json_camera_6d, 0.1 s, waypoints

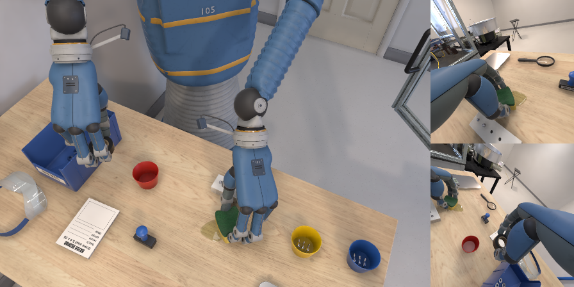R -290 1 894, 0 61 79, 4 79 -61, 51, tips 27 33 198, 42 108 200, 11 112 199, -19 69 90. L 45 203 934, -24 70 67, -35 -71 62, 60, tips 26 -34 199, 42 -120 200, 12 -119 200, -18 -65 104. Camera 1761, 0 -61 -79
{"right": {"position": [-0.290, 0.001, 0.894], "rotation": [0.999, -0.036, 0.023, 0.043, 0.789, -0.613], "gripper": 0.051, "thumb": [0.027, 0.033, 0.198], "index": [0.042, 0.108, 0.200], "middle": [0.011, 0.112, 0.199], "ring": [-0.019, 0.069, 0.090]}, "left": {"position": [0.045, 0.203, 0.934], "rotation": [-0.907, 0.085, -0.412, -0.346, -0.708, 0.615], "gripper": 0.060, "thumb": [0.026, -0.034, 0.199], "index": [0.042, -0.120, 0.200], "middle": [0.012, -0.119, 0.200], "ring": [-0.018, -0.065, 0.104]}}

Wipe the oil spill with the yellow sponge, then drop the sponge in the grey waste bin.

{"right": {"position": [-0.290, 0.002, 0.894], "rotation": [0.999, -0.039, 0.025, 0.046, 0.787, -0.615], "gripper": 0.037, "thumb": [0.028, 0.050, 0.195], "index": [0.041, 0.099, 0.198], "middle": [0.011, 0.104, 0.196], "ring": [-0.019, 0.069, 0.090]}, "left": {"position": [0.034, 0.209, 0.936], "rotation": [-0.907, 0.088, -0.412, -0.347, -0.709, 0.614], "gripper": 0.046, "thumb": [0.026, -0.041, 0.198], "index": [0.042, -0.117, 0.200], "middle": [0.011, -0.116, 0.199], "ring": [-0.018, -0.065, 0.105]}}
